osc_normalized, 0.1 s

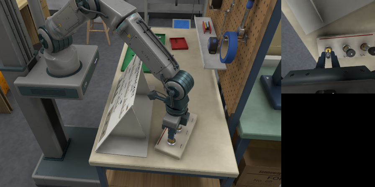R 563 -329 900, 0 0 -100, 37 93 0, 17. Base. Camera 504 -848 1546, -8 74 -66, 100 9 -1

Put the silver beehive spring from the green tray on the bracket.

[-0.003, 0.000, -0.042, 0.000, 0.000, 0.000, 0.84, 0.000, 0.000, 0.000]
